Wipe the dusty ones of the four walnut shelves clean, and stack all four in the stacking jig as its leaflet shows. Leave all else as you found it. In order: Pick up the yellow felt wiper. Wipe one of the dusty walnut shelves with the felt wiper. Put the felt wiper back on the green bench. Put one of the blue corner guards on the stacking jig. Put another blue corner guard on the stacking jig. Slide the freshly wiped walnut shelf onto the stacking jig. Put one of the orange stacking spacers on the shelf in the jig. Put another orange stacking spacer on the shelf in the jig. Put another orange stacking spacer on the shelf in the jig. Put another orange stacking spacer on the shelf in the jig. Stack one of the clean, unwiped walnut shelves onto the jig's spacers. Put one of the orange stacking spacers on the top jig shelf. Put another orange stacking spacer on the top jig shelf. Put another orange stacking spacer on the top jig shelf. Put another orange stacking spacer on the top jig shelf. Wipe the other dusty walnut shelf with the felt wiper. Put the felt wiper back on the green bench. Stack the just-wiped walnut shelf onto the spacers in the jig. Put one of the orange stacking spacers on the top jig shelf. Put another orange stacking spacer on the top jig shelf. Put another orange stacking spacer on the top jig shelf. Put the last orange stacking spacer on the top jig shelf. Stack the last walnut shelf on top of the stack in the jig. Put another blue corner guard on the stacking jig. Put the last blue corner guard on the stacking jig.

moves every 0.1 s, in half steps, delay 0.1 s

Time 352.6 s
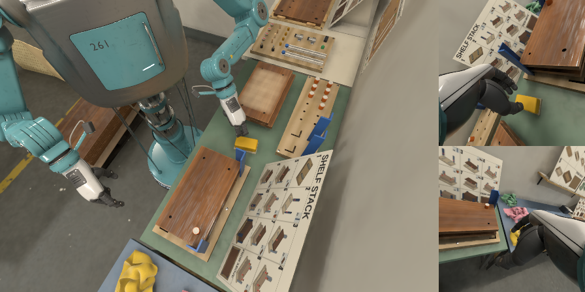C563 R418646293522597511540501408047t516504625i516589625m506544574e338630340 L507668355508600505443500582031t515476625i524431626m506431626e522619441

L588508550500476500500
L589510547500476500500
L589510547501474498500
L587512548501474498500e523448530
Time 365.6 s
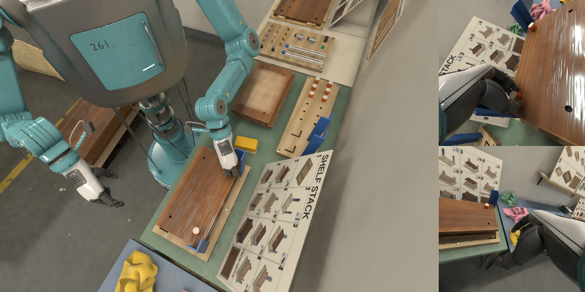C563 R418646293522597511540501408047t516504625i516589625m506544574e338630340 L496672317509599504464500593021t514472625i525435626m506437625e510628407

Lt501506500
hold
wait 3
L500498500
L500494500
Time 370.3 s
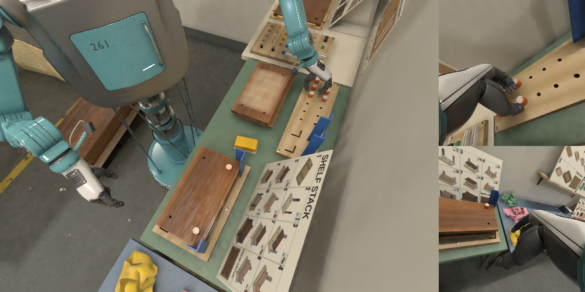C563 R418646293522597511540501408047t516504625i516589625m506544574e338630340 L585685404500600500403500526036t515479625i524427626m506428625e533591459

L500520500
L500516500
L498512499
L498508499
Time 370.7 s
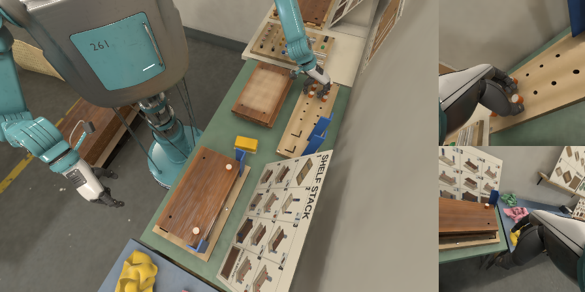C563 R418646293522597511540501408047t516504625i516589625m506544574e338630340 L585690404500600500403500526036t515479625i524427626m506428625e531595458

hold
hold
L500504504t500497500i500502500m500501500
L501506509t500493500i500506500m500505500
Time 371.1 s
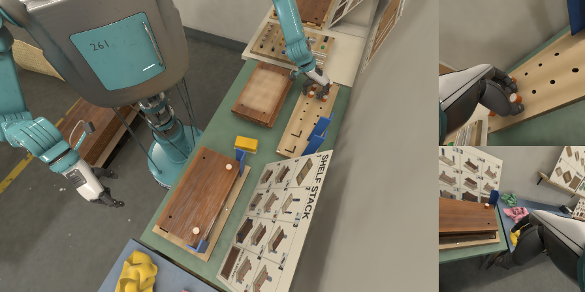C563 R418646293522597511540501408047t516504625i516589625m506544574e338630340 L585690404500600500403500526036t515479625i524428626m506428625e531596458

Li500506500
Lt500494500i500506500m500505500
Lt500495500i500506500m500505500
Lt500495500i500506500m501505500
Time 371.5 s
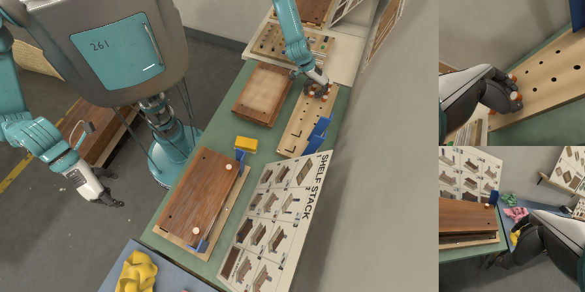C563 R418646293522597511540501408047t516504625i516589625m506544574e338630340 L585691405500600500403500526024t515472625i524434626m506433625e531596458

Lt500495500i500507500m501505500
Lt500500499i500507500m500505500
Lt500500499i500501499m500505500
L500502500m500506500
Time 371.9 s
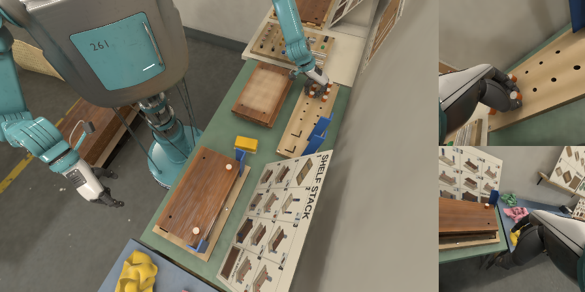C563 R418646293522597511540501408047t516504625i516589625m506544574e338630340 L585691405500600500403500526015t515470625i524441627m507440626e531596458

Lm500506500
Lt500497499i500503499m500501499
Lt500492498i499505499m499501498
hold
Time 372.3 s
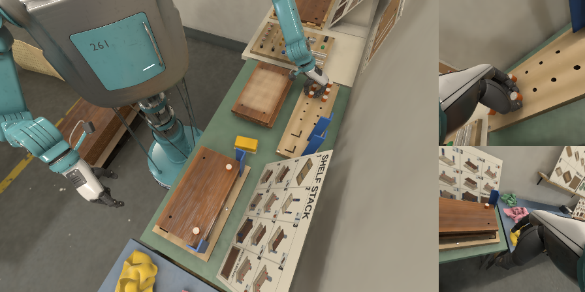C563 R418646293522597511540501408047t516504625i516589625m506544574e338630340 L585691405500600500403500526014t515471624i524441625m507443626e531596458

Lt501491498m500503498
hold
Lt501492498i500505499
hold
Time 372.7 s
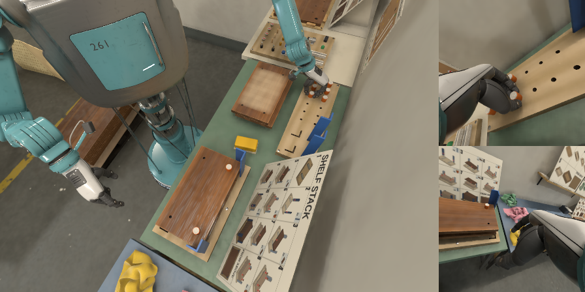C563 R418646293522597511540501408047t516504625i516589625m506544574e338630340 L585691405500600500403500526013t515469624i524441625m507442625e531596458

hold
L500494500
L500488500m499504499
L500484500t501491498i498505498
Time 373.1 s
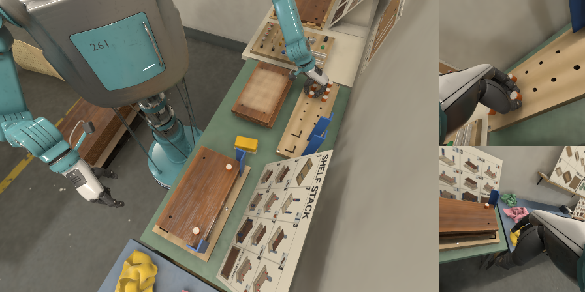C563 R418646293522597511540501408047t516504625i516589625m506544574e338630340 L585691405500600500403500526013t515469624i525441626m507442625e531595459

L499480502t502491498
L499474502
L496470499
L483468487500502500500e516460497
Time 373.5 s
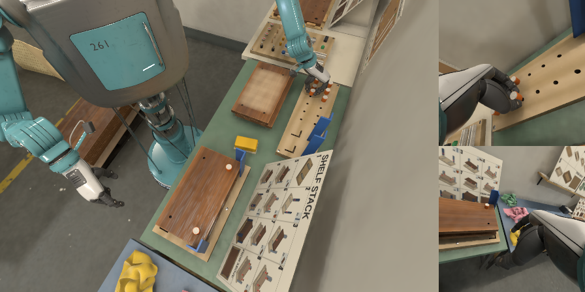C563 R418646293522597511540501408047t516504625i516589625m506544574e338630340 L585685405500600500403500526012t515469624i524441625m506443625e533589459

L467468475500504500500i499506498e515460495
L450460462499506502500e514458492
L440454456499508502500t501490497e510462497
L427460451500514500500e504480501
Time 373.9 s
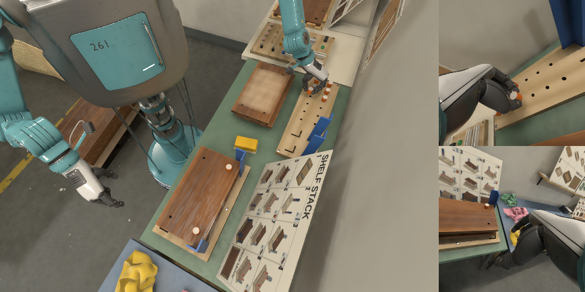C563 R418646292522597511540501408047t516504625i516589625m506544574e338629340 L577677399500600500404500529012t515469624i524441625m506443625e536580459

L417470447500518500500e495506509
L414478446500522500500
L412488450499524502500
L413492448499526502500
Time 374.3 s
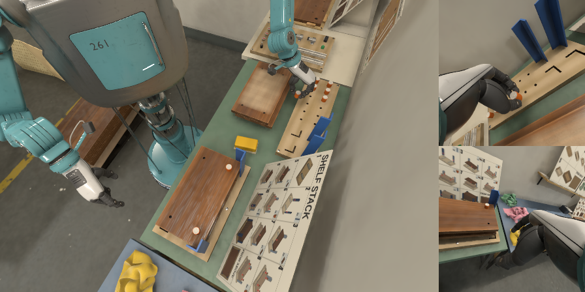C563 R418646293522597511540501408047t516504625i516589625m506544574e338630340 L559671388501600500409501542012t515469624i524441625m506443625e535582459

L414492444500524500500
L418490441500524500500
L418490441499526502500
L415492442499526502500
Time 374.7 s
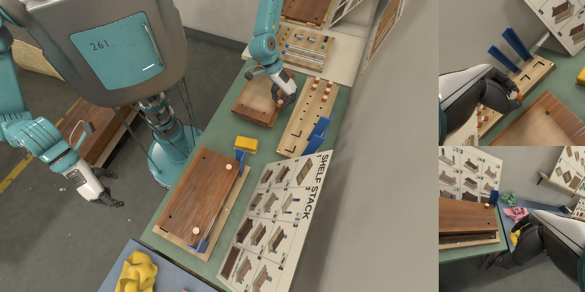C563 R418646293522597511540501408047t516504625i516589625m506544574e338630340 L543670378501600500417501556012t515469624i524441625m506443625e533590458

L414492444500524500500
L414494446500524500500
L412494445499524502500
L414492446499524502500
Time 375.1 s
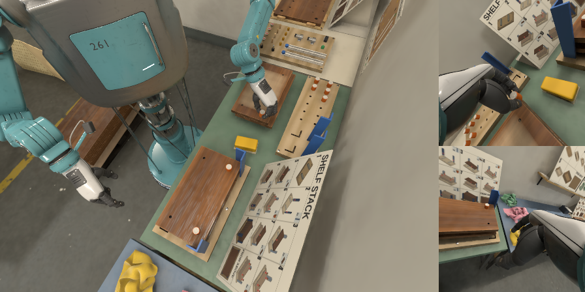C563 R418646293522597511540501408047t516504625i516589625m506544574e338630340 L522668364500600500430500572012t515469624i524441625m506443625e527609451

L416488445499524502500e477556448
L414488444499524502500e477552442
L414490444500524500500
L420490440498524499500
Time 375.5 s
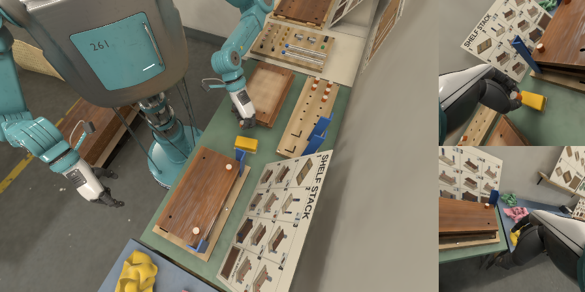C563 R418646293522597511540501408047t516504625i516589625m506544574e338630340 L506666354500600500442500582012t515469624i524441625m506443625e523618442

L427492434500522500500
L434492426499522502500i499507498
L437494418499520502500
L440494415500520500500
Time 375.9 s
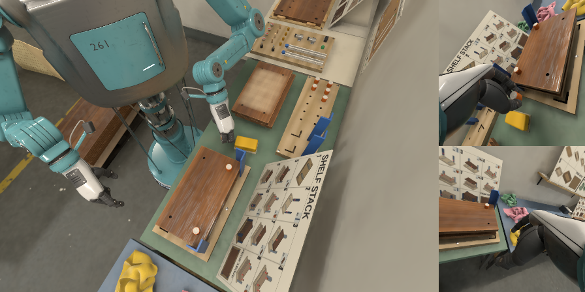C563 R418646293522597511540501408047t516504625i516589625m506544574e338630340 L489664338500600500458500591012t515469624i524441626m506443625e513629422

L440496415500520500500
L442498416497520501500e468502415
L442500416497518501500
L445500415500518500500
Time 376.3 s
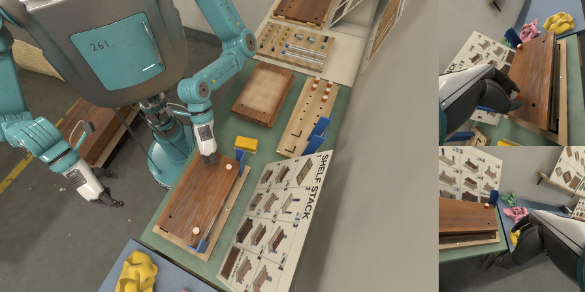C563 R418646293522597511540501408047t516504625i516589625m506544574e338630340 L476663319500600500472500596012t515469624i524442626m506443625e505630403

L443498414500518500500
L443500414497516501500e464478420
L445502415497512501500e461472421
L447502414497508501500
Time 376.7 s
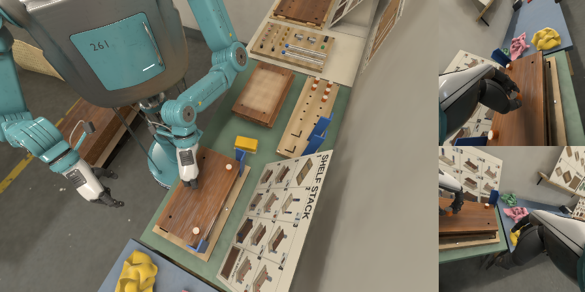C563 R418646293522597511540501408047t516504625i516589625m506544574e338630340 L464664301500600500484500599012t515469624i524442626m506443625e496626385

L449502414499506502500
L453500420499504502500i498508497
L460500431498504499500e454460440
L471506453e472462455
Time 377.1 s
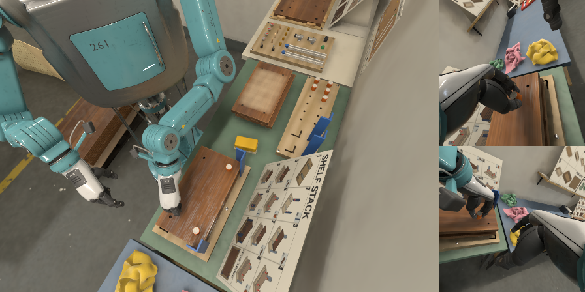C563 R418646293522597511540501408047t516504625i516589625m506544574e338630340 L453664284500600500489500599012t515469624i524442625m506443625e485618371

L482512469e485470471
L492510486e495486485
L497504497
hold
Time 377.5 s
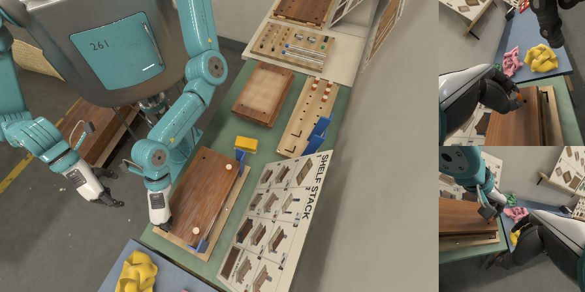C563 R418647293522597511540501408047t516504625i516589625m506544574e338630340 L449665278500600500489500599012t514469624i524442625m506443625e483614367

hold
L499506502
L497512503e503498499
L497514503e505494498
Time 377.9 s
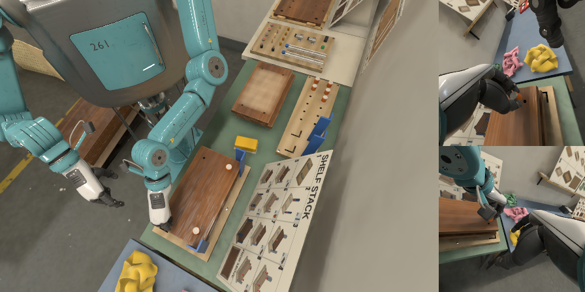C563 R418646293522597511540501408047t516504625i516589625m506544574e338630340 L449666278500600500489500599012t514469624i524442625m506443625e483615367

L499512502e506494496
hold
L499502502
hold
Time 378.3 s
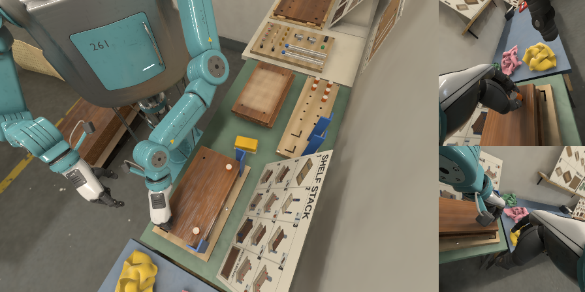C563 R418646293522597511540501408047t516504625i516589625m506544574e338630340 L449668279500600499489501599012t514469624i524442625m506443625e484614367

hold
hold
L501502498
Le502492494
L498504499
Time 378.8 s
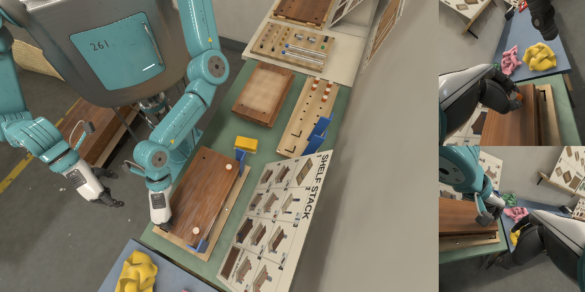C563 R418646293522597511540501408047t516504625i516589625m506544574e338630340 L449668279500600500489500599012t514469624i524442625m506443625e484613366

L498504499e507492494
L498506499e507492494
L501506498e507492494
L500506500e504492495
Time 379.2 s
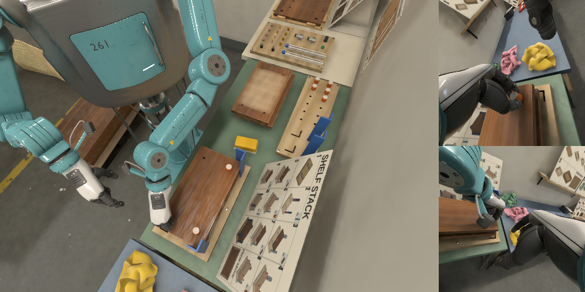C563 R418646293522597511540501408047t516504625i516589625m506544574e338630340 L449670278500600499489501599012t514469624i524442625m506443625e485612365

L502506501e503492497
L502508501e503494497
L501510503e503496497
L502500501e499502502
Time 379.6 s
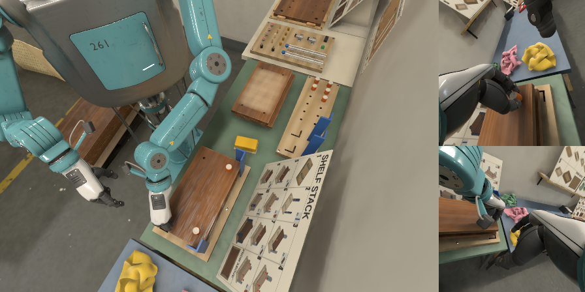C563 R418646293522597511540501408047t516504625i516589625m506544574e338630340 L449670278500600499489501599012t514469624i524442625m506443625e486610364

hold
hold
hold
hold
hold
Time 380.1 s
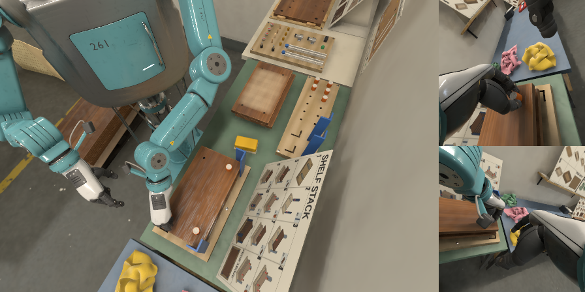C563 R418646293522597511540501408047t516504625i516589625m506544574e338630340 L449670278500600499489501599012t514469624i524442625m506443625e485611365

L501500503
L504500501
Le508492497
hold
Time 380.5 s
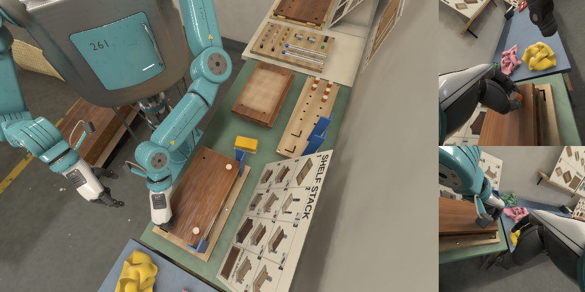C563 R418646293522597511540501408047t516504625i516589625m506544574e338630340 L449670279500600499489501599012t514469624i524442625m506443625e486610364

L500502500
L500506500
L500508500e501496498
L500500500
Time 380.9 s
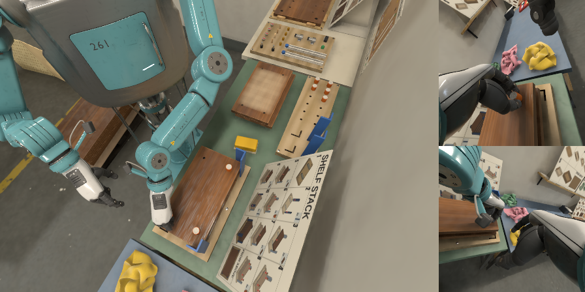C563 R418646293522597511540501408047t516504625i516589625m506544574e338630340 L449670279500600499489501599012t514469624i524442625m506443625e487609364

hold
hold
hold
hold
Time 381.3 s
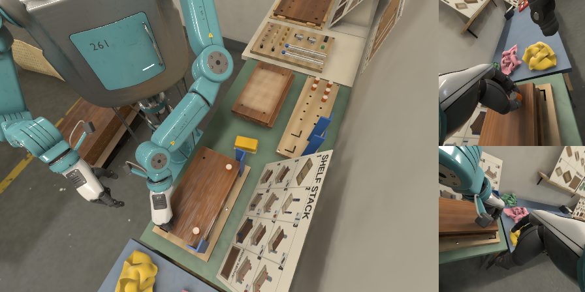C563 R418646293522597511540501408047t516504625i516589625m506544574e338630340 L449670279500600499489501599012t514469624i524442625m506443625e487609364

hold
hold
Lt503490498
L500502500
hold
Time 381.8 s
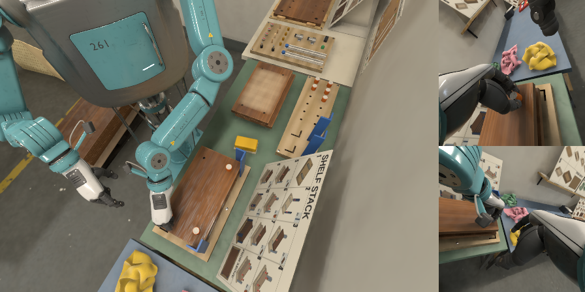C563 R418646293522597511540501408047t516504625i516589625m506544574e338630340 L449670279500600499489501599012t514469624i524442625m506443625e487609364

hold
L498502499
hold
hold
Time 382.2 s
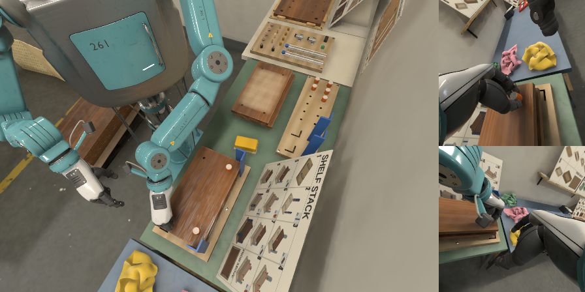C563 R418646293522597511540501408047t516504625i516589625m506544574e338630340 L449670278500600499489501599012t515469624i524442625m506443625e487609364

L498502499
hold
L500502500
L500502500
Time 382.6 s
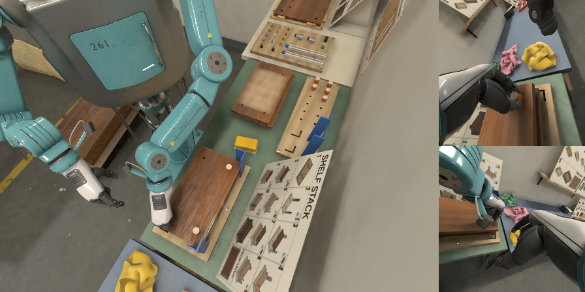C563 R418646293522597511540501408047t516504625i516589625m506544574e338630340 L449670278500600499489501599012t515469624i524442625m506443625e486609364

L500504500
hold
L499502502
L500502500
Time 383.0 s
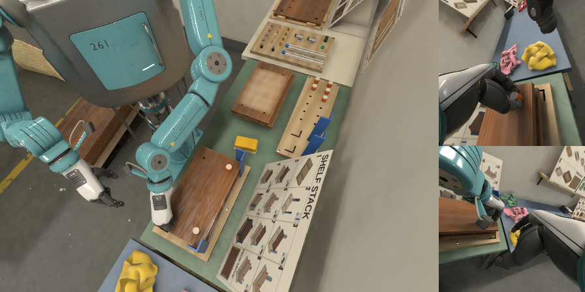C563 R418646293522597511540501408047t516504625i516589625m506544574e338630340 L449671278500600499489501599012t515469624i524442625m506443625e486609364

L500504500
hold
L500504500
hold
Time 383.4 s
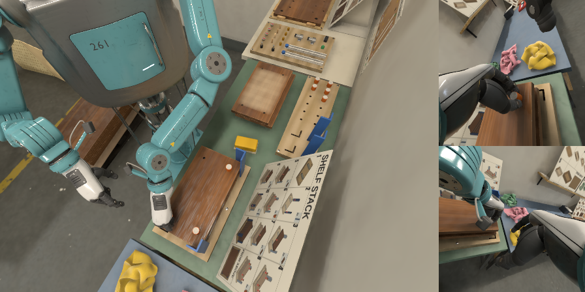C563 R418646293522597511540501408047t516504625i516589625m506544574e338630340 L449671278500600499489501599012t515469624i524442625m506443625e486609364

hold
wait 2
L499502502
L499504502e504492495
L499506502e505488493
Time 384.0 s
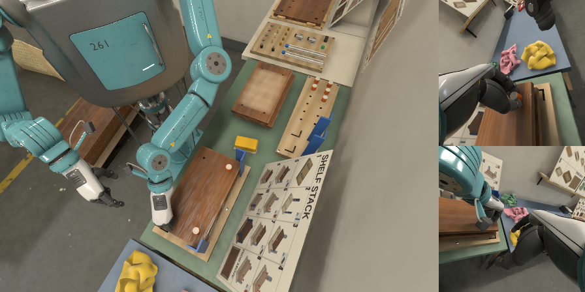C563 R418646293522597511540501408047t516504625i516589625m506544574e338630340 L449672279500600499489501599012t515469624i524442625m506443625e486609363

Le504490495
L502506501
hold
L500500500
hold
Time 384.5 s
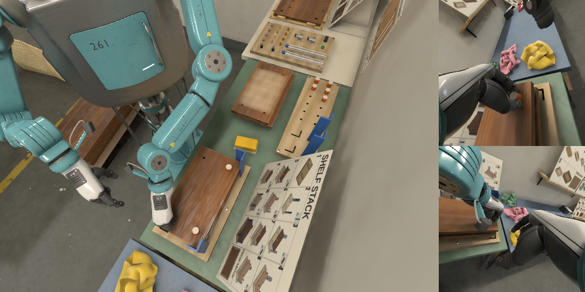C563 R418646293522597511540501408047t516504625i516589625m506544574e338630340 L449672279500600499489501599012t515469624i524442625m506443625e487607363

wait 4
Lt502492498i499505498m501502499
Lt501497499i499502499m500501499
Lt500501500i500499500m500499500
Lt500501500i500499500
Lt500502500i500498500m500498500
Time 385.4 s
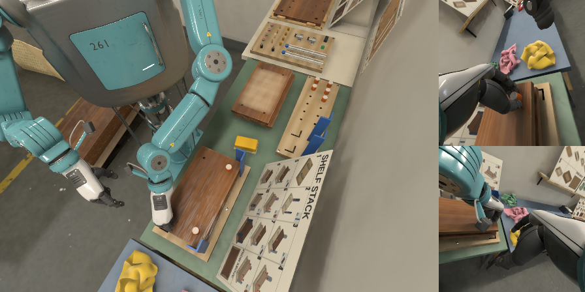C563 R418646293522597511540501408047t516504625i516589625m506544574e338630340 L449672279500600499489501599014t515471624i524441625m506442625e487608363

Lt500502500i500498500m500497500
Lt500505500i500494500m500493500
Lt500509500i500489500m500487500
Lt501506500i500490500
hold
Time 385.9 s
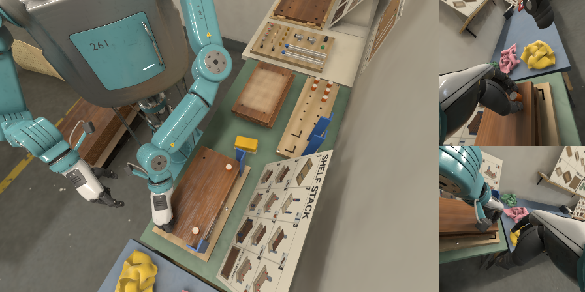C563 R418646293522597511540501408047t516504625i516589625m506544574e338630340 L449672279500600499489501599031t514478625i524432625m506432625e486608363

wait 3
Lt500499500
hold
L500494500e506490496
L500490500
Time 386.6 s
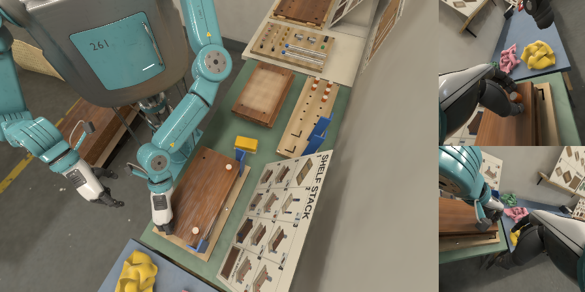C563 R418646293522597511540501408047t516504625i516589625m506544574e338630340 L449672279500600499489501599036t515479624i524428625m506428625e487607362

L503484499
L502480501
L501474498
L504472500
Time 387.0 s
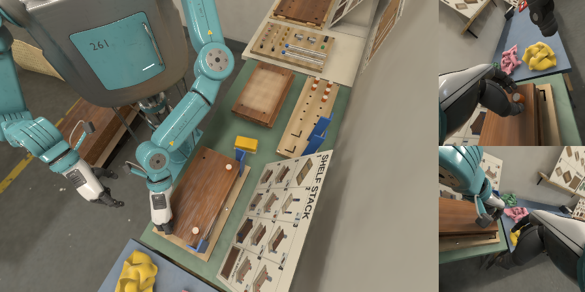C563 R418646293522597511540501408047t516504625i516589625m506544574e338630340 L449668279500600499489501599036t515479624i524428625m506428625e489605362

L513480516
L524490537500498500500
L539500562502496501500
L552502577502496501500
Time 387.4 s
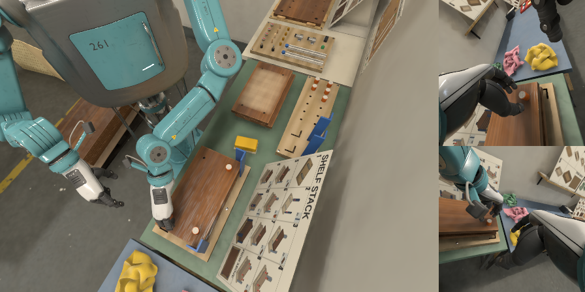C563 R418646293522597511540501408047t516504625i516589625m506544574e338630340 L453665284500600499488501599036t515478624i524428625m506428625e498606366

L556500583503496499500e581508557
L555498585503494499500e577502557
L555500587502490501500e570502563
L557504588502486501500
